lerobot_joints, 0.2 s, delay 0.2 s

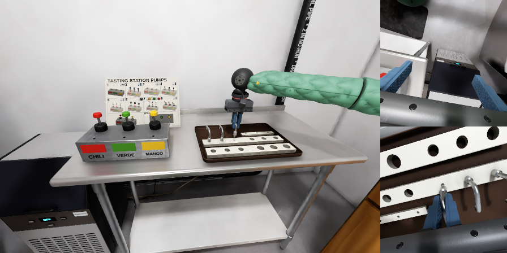R joints 110 53 -101 106 -76 93 -127, 745 -287 1028, -4 0 -100, 2 100 0, 9. L joints 18 113 6 121 122 -98 31, 485 515 1201, 0 0 -100, 0 100 0, 110. Torso joints 555. Base. Head -6 27. Camera 150 -8 1344, 88 -9 -46, -10 -99 0
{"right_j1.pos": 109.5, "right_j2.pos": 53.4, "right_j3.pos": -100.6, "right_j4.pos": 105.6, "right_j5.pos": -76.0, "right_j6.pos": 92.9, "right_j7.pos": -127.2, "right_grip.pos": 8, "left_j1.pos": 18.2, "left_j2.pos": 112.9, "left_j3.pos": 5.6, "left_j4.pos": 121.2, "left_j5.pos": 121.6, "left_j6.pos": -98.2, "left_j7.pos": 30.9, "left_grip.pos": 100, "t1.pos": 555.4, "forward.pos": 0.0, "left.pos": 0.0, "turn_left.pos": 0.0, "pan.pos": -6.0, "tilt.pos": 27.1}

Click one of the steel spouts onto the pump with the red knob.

{"right_j1.pos": 112.7, "right_j2.pos": 51.1, "right_j3.pos": -99.7, "right_j4.pos": 104.4, "right_j5.pos": -73.1, "right_j6.pos": 95.0, "right_j7.pos": -109.2, "right_grip.pos": 0, "left_j1.pos": 18.1, "left_j2.pos": 113.0, "left_j3.pos": 5.7, "left_j4.pos": 121.1, "left_j5.pos": 121.6, "left_j6.pos": -98.2, "left_j7.pos": 30.9, "left_grip.pos": 100, "t1.pos": 555.0, "forward.pos": -0.1, "left.pos": 0.2, "turn_left.pos": 0.0, "pan.pos": -5.9, "tilt.pos": 27.0}
